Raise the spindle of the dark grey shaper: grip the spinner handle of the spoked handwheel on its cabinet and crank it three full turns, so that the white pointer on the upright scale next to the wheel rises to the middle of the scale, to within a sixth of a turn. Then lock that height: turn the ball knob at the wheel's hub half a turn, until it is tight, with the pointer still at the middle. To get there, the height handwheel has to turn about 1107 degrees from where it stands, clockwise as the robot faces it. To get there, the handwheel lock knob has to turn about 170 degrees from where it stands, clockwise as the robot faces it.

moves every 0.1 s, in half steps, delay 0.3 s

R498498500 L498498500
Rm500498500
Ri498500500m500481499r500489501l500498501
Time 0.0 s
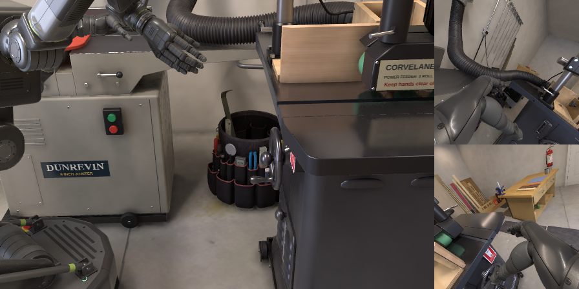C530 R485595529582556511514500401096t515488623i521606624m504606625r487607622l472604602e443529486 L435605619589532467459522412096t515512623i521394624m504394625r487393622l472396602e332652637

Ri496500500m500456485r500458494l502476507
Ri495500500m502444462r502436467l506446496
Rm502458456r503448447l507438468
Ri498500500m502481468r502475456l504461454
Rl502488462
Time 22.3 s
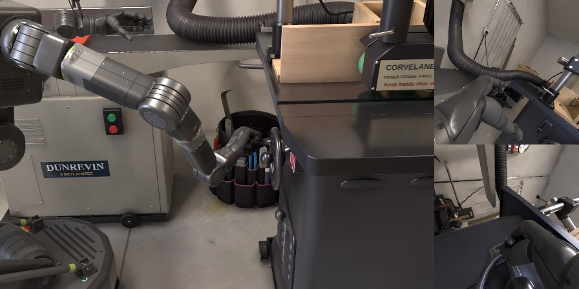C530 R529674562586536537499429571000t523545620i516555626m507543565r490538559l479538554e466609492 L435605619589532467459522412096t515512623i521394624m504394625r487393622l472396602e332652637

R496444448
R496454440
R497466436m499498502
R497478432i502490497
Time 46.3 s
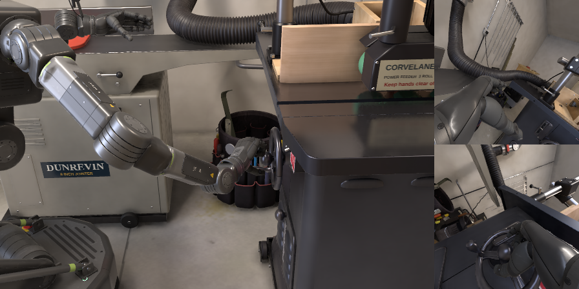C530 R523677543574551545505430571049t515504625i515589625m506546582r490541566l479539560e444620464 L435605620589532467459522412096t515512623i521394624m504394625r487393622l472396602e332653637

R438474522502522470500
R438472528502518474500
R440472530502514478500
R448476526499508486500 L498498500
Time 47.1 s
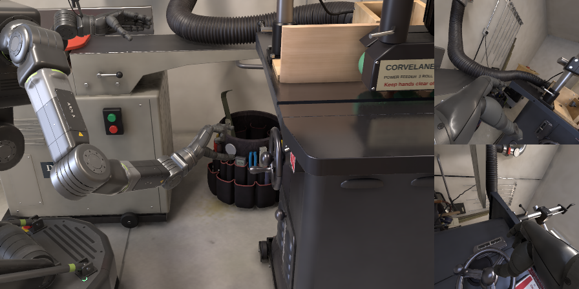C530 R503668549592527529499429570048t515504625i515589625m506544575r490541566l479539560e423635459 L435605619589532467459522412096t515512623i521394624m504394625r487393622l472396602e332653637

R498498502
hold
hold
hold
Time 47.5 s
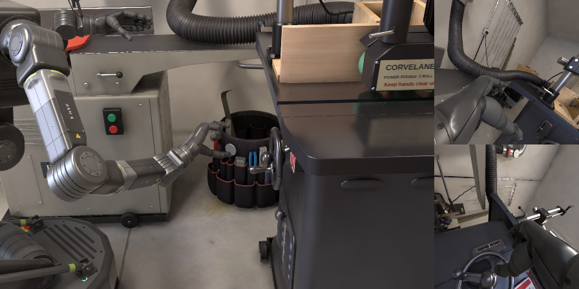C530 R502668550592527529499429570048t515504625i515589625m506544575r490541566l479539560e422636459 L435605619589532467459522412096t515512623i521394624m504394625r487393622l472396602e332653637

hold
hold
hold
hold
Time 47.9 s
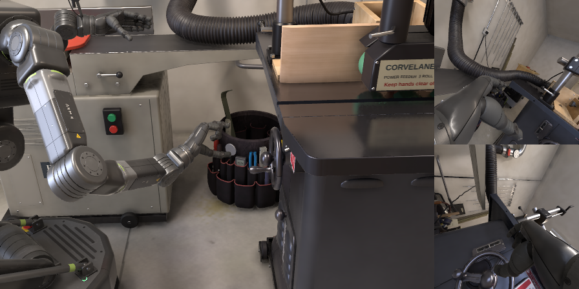C530 R502668550592527529499429570048t515504625i515589625m506544575r490541566l479539560e422636459 L435605619589532467459522412096t515512623i521394624m504394625r487393622l472396602e332653637

hold
hold
hold
hold
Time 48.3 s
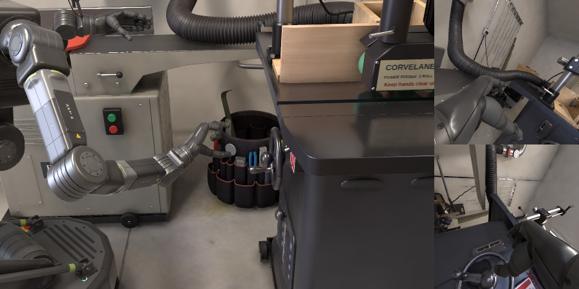C530 R502668550592527529499429570048t515504625i515589625m506544575r490541566l479539560e422636459 L435605619589532467459522412096t515512623i521394624m504394625r487393622l472396602e332653637

done
